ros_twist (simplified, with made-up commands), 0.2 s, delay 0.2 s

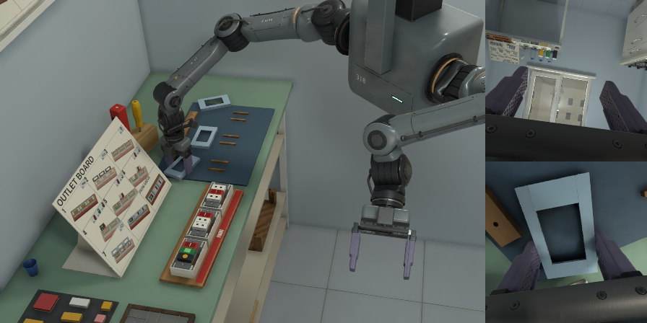R 439 -567 23, 0 0 -100, -39 92 0, 69. L 511 431 420, 66 56 -50, -64 77 0, 94. Base. Camera 1185 1031 1403, -42 -66 -62, -82 57 -7

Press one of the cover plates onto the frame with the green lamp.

right_twist: {linear: {x: 0.003, y: -0.002, z: 0.037}, angular: {x: 0.00, y: 0.00, z: 0.00}}
right_gripper: {position: 0.060}
left_twist: {linear: {x: 0.000, y: 0.000, z: 0.000}, angular: {x: 0.00, y: 0.00, z: 0.00}}
left_gripper: {position: 0.094}
cmd_vel: {linear: {x: 0.000, y: 0.000}, angular: {z: 0.00}}
